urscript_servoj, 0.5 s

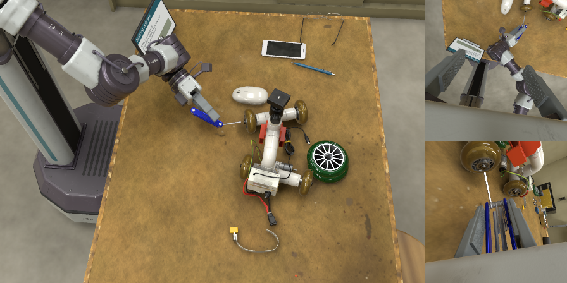R joints 47 17 -90 75 -67 -104 -73, 558 -217 851, 71 -59 -37, 12 -42 90, 36. L joints 146 -15 -140 76 -30 66 -166, 510 -71 1290, 0 0 -100, 0 -100 0, 104. Torso joints 835. Camera 629 -891 1896, -6 50 -86, 100 8 -2
servoj([0.8145, 0.2897, -1.5660, 1.3077, -1.1653, -1.8157, -1.2718]) # right
rq_move(166) # right
servoj([2.5433, -0.2605, -2.4378, 1.3256, -0.5202, 1.1473, -2.9042]) # left
rq_move(0) # left
set_torso([0.835])

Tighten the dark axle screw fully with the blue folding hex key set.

servoj([0.8325, 0.2701, -1.5951, 1.2687, -1.1597, -1.7998, -1.2679]) # right
rq_move(255) # right
